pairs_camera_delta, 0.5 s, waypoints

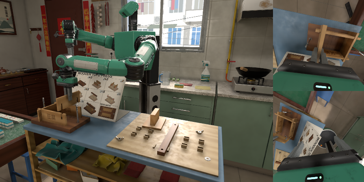R -466 -248 1268, -1 96 27, -21 -27 94, 110. L -380 40 994, -1 96 27, -92 -12 38, 9. Base. Camera 476, 0 -96 -27

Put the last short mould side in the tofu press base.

R: position x=+0 y=+0 z=+0 | L: position x=-1 y=+36 z=+14 grip=-9 | base forward=+0 left=+0 turn_left=+0.0
